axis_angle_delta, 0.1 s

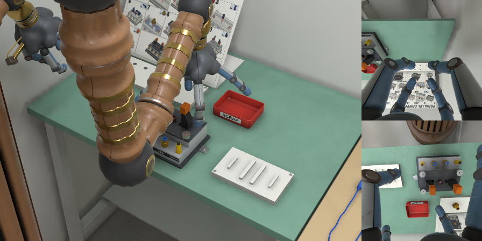R 520 -67 175, 0 0 -100, 63 77 0, 129, tips 0 -79 179, 146 0 157, 0 69 179, -146 0 157. L 380 304 221, 46 7 -88, -72 61 -33, 50, tips 0 35 179, 35 0 179, 0 -35 179, -34 0 179. Base. Camera -348 -800 1102, 56 50 -66, 67 -74 0

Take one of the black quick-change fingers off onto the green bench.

right position: 0.2 0.6 0.0; rotation: 0.00 0.01 -1.00 7.5; gripper: 11.1; thumb: 0.0 0.8 0.0; index: 0.0 0.0 0.0; middle: 0.0 -1.2 0.0; ring: 0.0 0.0 0.0
left gripper: 4.9; thumb: 0.0 0.0 -0.1; index: 0.0 0.0 0.0; middle: 0.0 0.0 0.0; ring: 0.0 0.0 0.0
base: 0.0 0.0 0.0
